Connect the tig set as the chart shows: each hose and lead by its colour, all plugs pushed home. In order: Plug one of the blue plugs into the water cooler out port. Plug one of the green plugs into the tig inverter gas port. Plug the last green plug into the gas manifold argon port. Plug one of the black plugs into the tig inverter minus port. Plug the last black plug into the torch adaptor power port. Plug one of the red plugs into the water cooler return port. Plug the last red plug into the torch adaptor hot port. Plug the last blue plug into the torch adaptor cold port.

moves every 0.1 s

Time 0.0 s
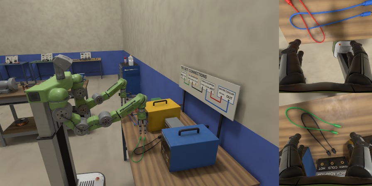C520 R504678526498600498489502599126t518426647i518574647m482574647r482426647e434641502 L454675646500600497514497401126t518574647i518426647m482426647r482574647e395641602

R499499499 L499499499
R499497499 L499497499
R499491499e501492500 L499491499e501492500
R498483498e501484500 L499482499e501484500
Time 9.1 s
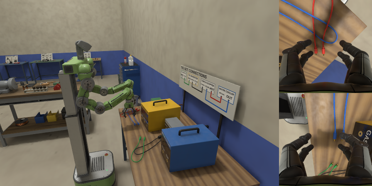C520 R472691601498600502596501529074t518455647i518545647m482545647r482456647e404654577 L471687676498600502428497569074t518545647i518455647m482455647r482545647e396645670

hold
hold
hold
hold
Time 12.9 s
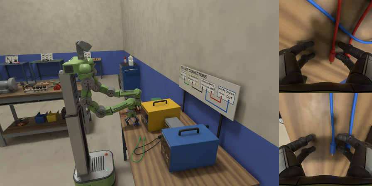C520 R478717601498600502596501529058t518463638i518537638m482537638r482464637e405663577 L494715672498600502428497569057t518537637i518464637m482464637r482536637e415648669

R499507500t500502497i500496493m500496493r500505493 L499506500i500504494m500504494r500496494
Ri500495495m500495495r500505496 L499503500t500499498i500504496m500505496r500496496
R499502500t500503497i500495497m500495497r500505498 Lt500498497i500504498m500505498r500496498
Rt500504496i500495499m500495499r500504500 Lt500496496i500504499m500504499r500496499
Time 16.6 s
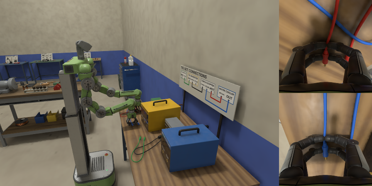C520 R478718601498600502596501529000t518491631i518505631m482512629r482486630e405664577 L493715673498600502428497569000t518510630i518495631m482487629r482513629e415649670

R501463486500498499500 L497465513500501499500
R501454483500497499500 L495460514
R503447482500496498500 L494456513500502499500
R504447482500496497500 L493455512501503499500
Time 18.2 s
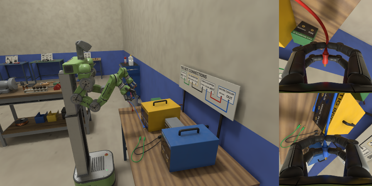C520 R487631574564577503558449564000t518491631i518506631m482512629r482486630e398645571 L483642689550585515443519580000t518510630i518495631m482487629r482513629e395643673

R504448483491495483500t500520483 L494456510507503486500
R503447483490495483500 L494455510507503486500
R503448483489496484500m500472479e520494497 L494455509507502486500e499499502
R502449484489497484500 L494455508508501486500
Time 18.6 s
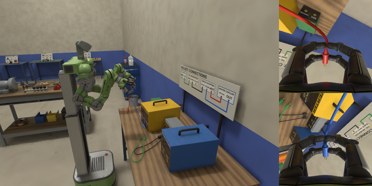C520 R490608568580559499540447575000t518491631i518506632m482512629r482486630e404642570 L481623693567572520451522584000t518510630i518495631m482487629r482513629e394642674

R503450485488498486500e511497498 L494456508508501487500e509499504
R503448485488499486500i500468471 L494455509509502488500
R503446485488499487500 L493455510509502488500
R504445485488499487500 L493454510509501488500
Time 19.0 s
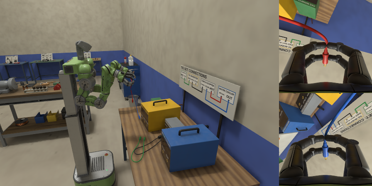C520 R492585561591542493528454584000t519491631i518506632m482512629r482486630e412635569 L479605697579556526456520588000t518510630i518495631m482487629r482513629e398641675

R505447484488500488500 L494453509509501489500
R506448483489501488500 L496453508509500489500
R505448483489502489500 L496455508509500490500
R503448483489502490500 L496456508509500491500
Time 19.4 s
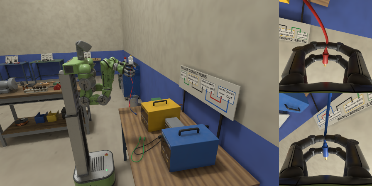C520 R495562555596525486522464591000t519491631i518506632m482512629r482486630e422625565 L478585701586539532460515590000t518510630i518495631m482487629r482513629e403635678

R501447483489503490500 L495456509508500491500e517484509
R501447484489503489500e544475486 L493456509508499491500e510492506
R502447485489503489500 L493456508509499491500e514482508
R504446485490503490500 L495460506508499493500e518483509
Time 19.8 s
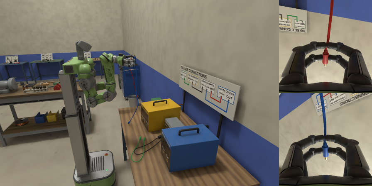C520 R496542549598511481522474594000t519491631i518506632m482512629r482486630e436614560 L476569704590526536460510591000t518510630i518495630m482487629r482513629e408628682

R503445484490504491500 L496469505506500494500
R501446483489505491500 L496482503504500496500
R500446483489505492500 L497491502
R500447484490505492500 L498495501
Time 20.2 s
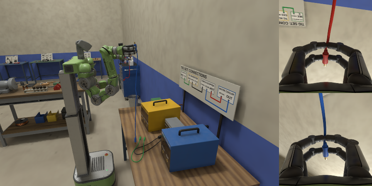C520 R498516541596495474526488596000t519491631i518506632m482512629r482486630e442599555 L475558706591517538461505592000t518510630i518495630m482487629r482513629e412624684

R501451485491505492500 L498498501500500499500
R502457486491504492500
R501469490493503494500
R499481493496502496500
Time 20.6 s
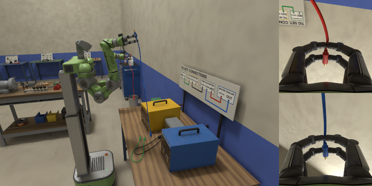C520 R500498535594483469531497595000t519491631i518506632m482512630r482486630e445589552 L475557706591516538461505592000t518510630i518495630m482487629r482513629e412624684

R498490497
R498495499
R498498500500500499500
hold
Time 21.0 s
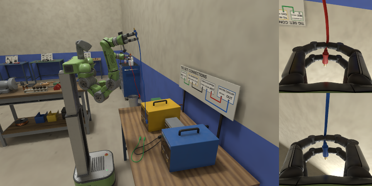C520 R500495534593481469531497595000t519491631i518506632m482512630r482486630e446587551 L475557706591516538461505592000t518510630i518495630m482487629r482513629e412624684

L499499500
hold
hold
hold
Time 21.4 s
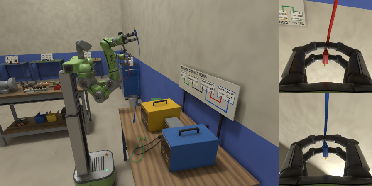C520 R500495534593480469531497595000t519491631i518506632m482512630r482486630e446588551 L475557706591516538461505592000t518510630i518495630m482487629r482513629e412624684

R497498501
L498500501
hold
R498499501
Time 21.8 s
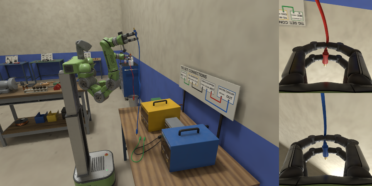C520 R499495534593480469531497595000t519491631i518506632m482512630r482486630e446587551 L475557706591516538461505592000t518510630i518495630m482487629r482513629e412624684

hold
hold
hold
hold
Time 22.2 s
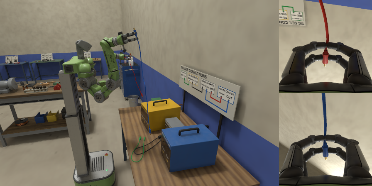C520 R499495534593480469531497595000t519491631i518506632m482512630r482486630e446587551 L475557706591516538461505592000t518510630i518495630m482487629r482513629e412624684

hold
hold
hold
L498499500
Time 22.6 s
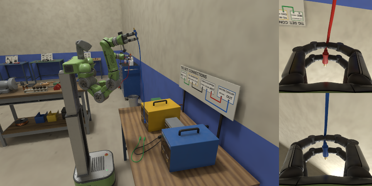C520 R499495534593480469531497595000t519491631i518506632m482512630r482486630e446587551 L475557706591516538461505592000t518510630i518495630m482487629r482513629e412624684

hold
hold
hold
hold
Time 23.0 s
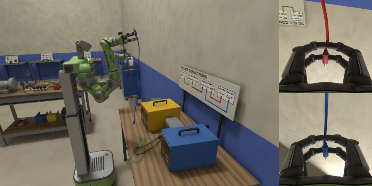C520 R499495534593480469531497595000t519491631i518506632m482512630r482486630e446587551 L475557706591516538461505592000t518510630i518495631m482487629r482513629e412624684

hold
hold
hold
hold
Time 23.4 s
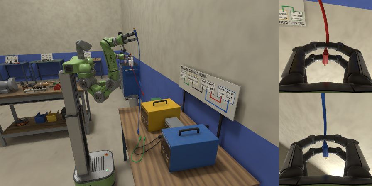C520 R499495534593480469531497595000t519491631i518506632m482512630r482486630e446587551 L475557706591516538461505592000t518510630i518495631m482487629r482513629e412624684

hold
hold
hold
hold
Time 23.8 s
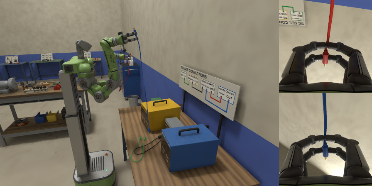C520 R499495534593480469531497595000t519491631i518506632m482512630r482486630e446587551 L475557706591516538461505592000t518510630i518495631m482487629r482513629e412624684

hold
hold
hold
hold
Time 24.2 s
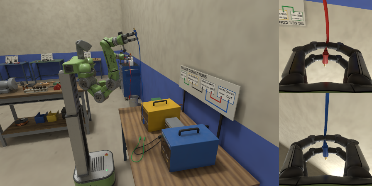C520 R499495534593480469531497595000t519491631i518506632m482512630r482486630e446587551 L475557706591516538461505592000t518510630i518495631m482487629r482513629e412624684

hold
hold
hold
hold
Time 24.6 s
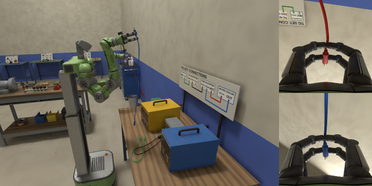C520 R499495534593480469531497595000t519491631i518506632m482512630r482486630e446587551 L475557706591516538461505592000t518510630i518495631m482487629r482513629e412624684

hold
hold
hold
hold
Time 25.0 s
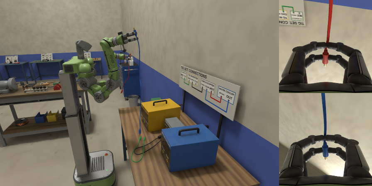C520 R499495534593480469531497595000t519491631i518506632m482512630r482486630e446587551 L475557706591516538461505592000t518510630i518495631m482487629r482513629e412624684

hold
hold
hold
hold
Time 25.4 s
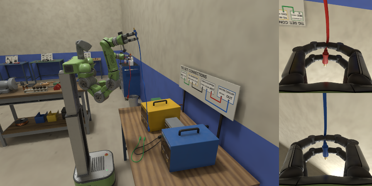C520 R499495534593480469531497595000t519491631i518506632m482512630r482486630e446587551 L475557706591516538461505592000t518510630i518495631m482487629r482513629e412624684

hold
hold
hold
hold
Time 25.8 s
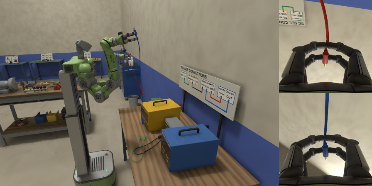C520 R499495534593480469531497595000t519491631i518506632m482512630r482486630e446587551 L475557706591516538461505592000t518510630i518495631m482487629r482513629e412624684

hold
hold
hold
hold
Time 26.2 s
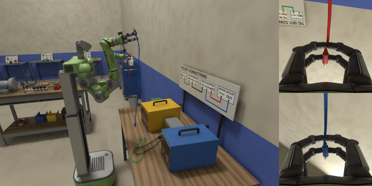C520 R499495534593480469531497595000t519491631i518506632m482512630r482486630e446587551 L475557706591516538461505592000t518510630i518495631m482487629r482513629e412624684

hold
hold
hold
hold
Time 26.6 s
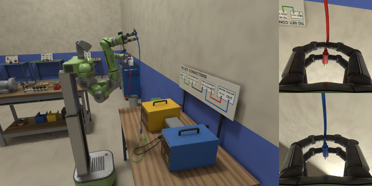C520 R499495534593480469531497595000t519491631i518506632m482512630r482486630e446587551 L475557706591516538461505592000t518510630i518495631m482487629r482513629e412624684

hold
hold
hold
hold
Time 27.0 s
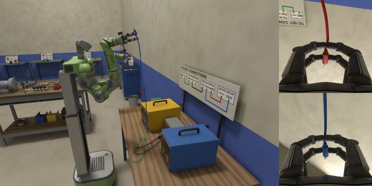C520 R499495534593480469531497595000t519491631i518506632m482512630r482486630e446587551 L475557706591516538461505592000t518510630i518495631m482487629r482513629e412624684

hold
hold
hold
hold
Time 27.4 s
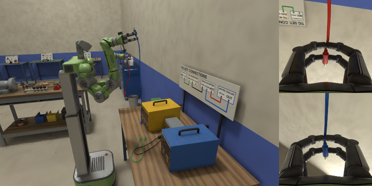C520 R499495534593480469531497595000t519491631i518506632m482512630r482486630e446587551 L475557706591516538461505592000t518510630i518495631m482487629r482513629e412624684

hold
hold
hold
hold
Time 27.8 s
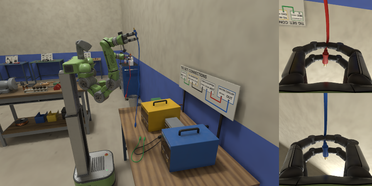C520 R499495534593480469531497595000t519491631i518506632m482512630r482486630e446587551 L475557706591516538461505592000t518510630i518495631m482487629r482513629e412624684

hold
hold
hold
hold
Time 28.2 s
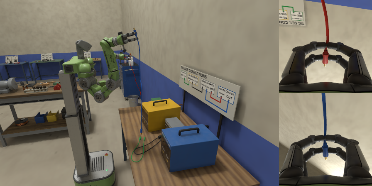C520 R499495534593480469531497595000t519491631i518506632m482512630r482486630e446587551 L475557706591516538461505592000t518510630i518495631m482487629r482513629e412624684

hold
hold
hold
hold
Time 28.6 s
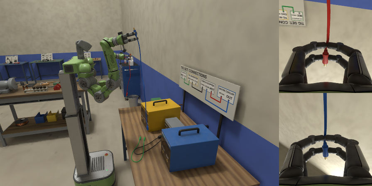C520 R499495534593480469531497595000t519491631i518506632m482512630r482486630e446587551 L475557706591516538461505592000t518510630i518495631m482487629r482513629e412624684

hold
hold
hold
hold
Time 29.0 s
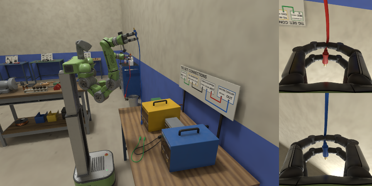C520 R499495534593480469531497595000t519491631i518506632m482512630r482486630e446587551 L475557706591516538461505592000t518510630i518495630m482487629r482513629e412624684

hold
hold
hold
hold
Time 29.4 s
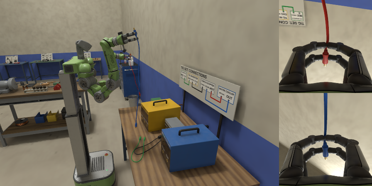C520 R499495534593480469531497595000t519491631i518506632m482512630r482486630e446587551 L475557706591516538461505592000t518510630i518495630m482487629r482513629e412624684

hold
hold
hold
hold
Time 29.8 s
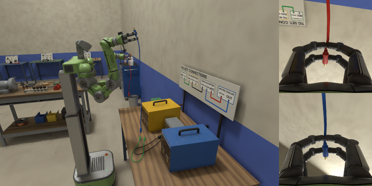C520 R499495534593480469531497595000t519491631i518506632m482512630r482486630e446587551 L475557706591516538461505592000t518510630i518495630m482487629r482513629e412624684

hold
hold
hold
hold
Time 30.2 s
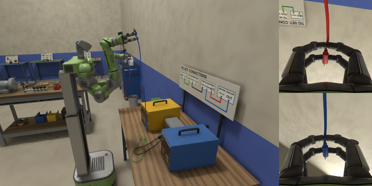C520 R499495534593480469531497595000t519491631i518506632m482512630r482486630e446587551 L475557706591516538461505592000t518510630i518495630m482487629r482513629e412624684

hold
hold
hold
hold
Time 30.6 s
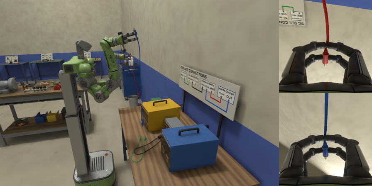C520 R499495534593480469531497595000t519491631i518506632m482512630r482486630e446587551 L475557706591516538461505592000t518510630i518495630m482487629r482513629e412624684

hold
hold
hold
hold
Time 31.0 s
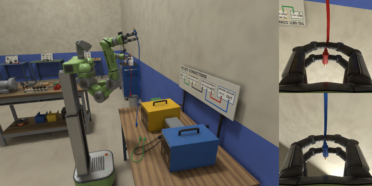C520 R499495534593480469531497595000t519491631i518506632m482512630r482486630e446587551 L475557706591516538461505592000t518510630i518495630m482487629r482513629e412624684

hold
hold
hold
hold
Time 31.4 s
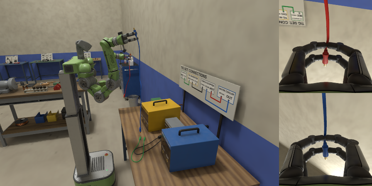C520 R499495534593480469531497595000t519491631i518506632m482512630r482486630e446587551 L475557706591516538461505592000t518510630i518495630m482487629r482513629e412624684

hold
Li500529474
hold
hold
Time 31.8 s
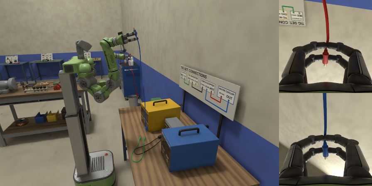C520 R499495534593480469531497595000t519491631i518506632m482512630r482486630e446587551 L475557706591516538461505592000t518510630i518495630m482487629r482513629e412624684

hold
hold
hold
hold
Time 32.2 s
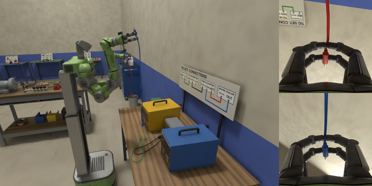C520 R499495534593480469531497595000t519491631i518506632m482512630r482486630e446587551 L475557706591516538461505592000t518510630i518495630m482487629r482513629e412624684

hold
hold
hold
hold
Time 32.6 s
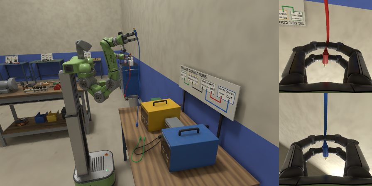C520 R499495534593480469531497595000t519491631i518506632m482512630r482486630e446587551 L475557706591516538461505592000t518510630i518495630m482487629r482513629e412624684

hold
hold
hold
hold
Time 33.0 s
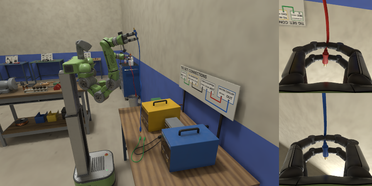C520 R499495534593480469531497595000t519491631i518506632m482512630r482486630e446587551 L475557706591516538461505592000t518510630i518495630m482487629r482513629e412624684

hold
hold
hold
hold
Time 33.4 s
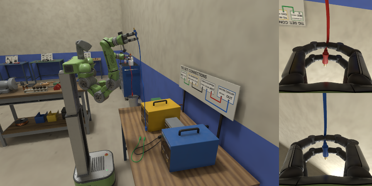C520 R499495534593480469531497595000t519491631i518506632m482512630r482486630e446587551 L475557706591516538461505592000t518510631i518495630m482487629r482513629e412624684

hold
hold
hold
hold
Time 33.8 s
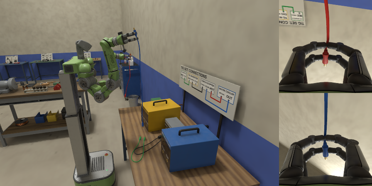C520 R499495534593480469531497595000t519491631i518506632m482512630r482486630e446587551 L475557706591516538461505592000t518510631i518495630m482487629r482513629e412624684

hold
hold
hold
hold
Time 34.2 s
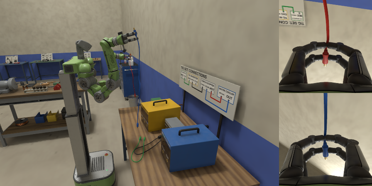C520 R499495534593480469531497595000t519491631i518506632m482512630r482486630e446587551 L475557706591516538461505592000t518510631i518495630m482487629r482513629e412624684

hold
hold
hold
hold
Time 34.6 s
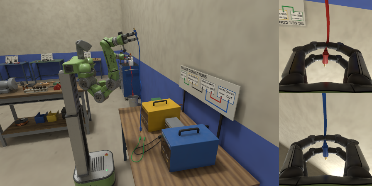C520 R499495534593480469531497595000t519491631i518506632m482512630r482486630e446587551 L475557706591516538461505592000t518510631i518495630m482487629r482513629e412624684

hold
hold
hold
hold
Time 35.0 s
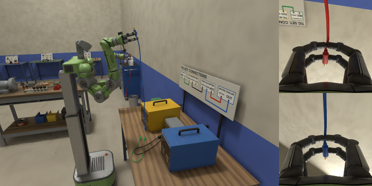C520 R499495534593480469531497595000t519491631i518506632m482512630r482486630e446587551 L475557706591516538461505592000t518510631i518495630m482487629r482513629e412624684

hold
hold
hold
hold
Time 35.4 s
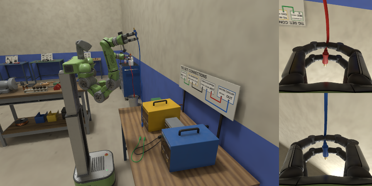C520 R499495534593480469531497595000t519491631i518506632m482512630r482486630e446587551 L475557706591516538461505592000t518510631i518495630m482487629r482513629e412624684

hold
hold
hold
hold
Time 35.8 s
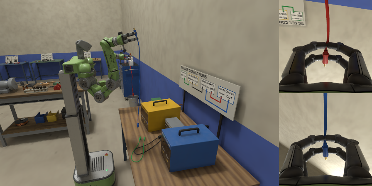C520 R499495534593480469531497595000t519491631i518506632m482512630r482486630e446587551 L475557706591516538461505592000t518510631i518495630m482487629r482513629e412624684

hold
hold
hold
hold
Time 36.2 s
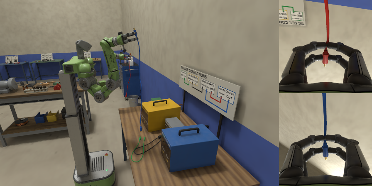C520 R499495534593480469531497595000t519491631i518507633m482512630r482486630e446587551 L475557706591516538461505592000t518510631i518495630m482487629r482513629e412624684

hold
hold
hold
hold
